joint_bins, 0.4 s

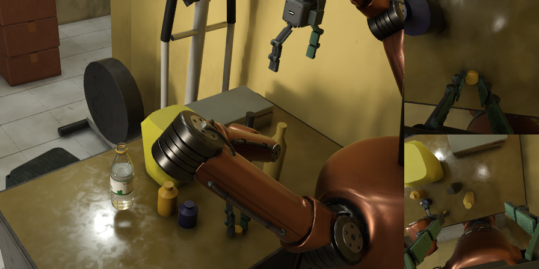R joints 141 50 -73 76 -55 115 -113, 509 -35 416, 0 0 -100, 0 -100 0, 138. L joints -35 141 59 144 119 -62 70, 402 199 25, -18 2 -98, -14 -99 0, 30. Torso joints 148. Camera -193 928 989, 59 -56 -58, -64 -77 9

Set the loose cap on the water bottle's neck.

128 128 128 128 128 128 128 255 130 127 129 127 131 126 128 46 128
